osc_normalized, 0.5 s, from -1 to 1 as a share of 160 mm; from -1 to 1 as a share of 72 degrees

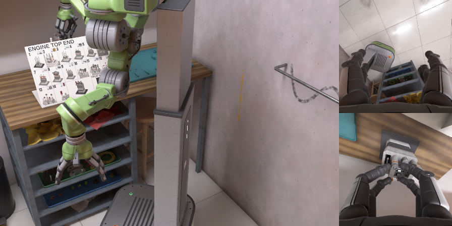R 600 -460 1030, 16 -7 -98, 42 91 0, 19, tips 19 -17 146, 18 17 147, -18 17 146, -18 -17 146. L 96 468 924, 0 0 -100, 93 37 0, 126, tips 18 74 147, 18 -74 147, -18 -74 147, -18 74 147. Base. Camera -389 1312 1782, 18 -82 -54, -97 -23 2

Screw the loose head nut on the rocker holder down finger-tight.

[-0.015, 0.095, 0.002, -0.002, 0.000, 0.803, 0.71, 0.000, 0.000, 0.000, 0.000, 0.000, 0.000, 0.000, 0.000, 0.000, 0.000, 0.000, 0.000, 0.000, 0.000, 0.000, 0.000, 0.000, 0.000, -1.00, 0.000, 0.000, 0.000, 0.000, 0.000, 0.000, 0.000, 0.000, 0.000, 0.000, 0.000, 0.000, 0.000, 0.000, 0.000]
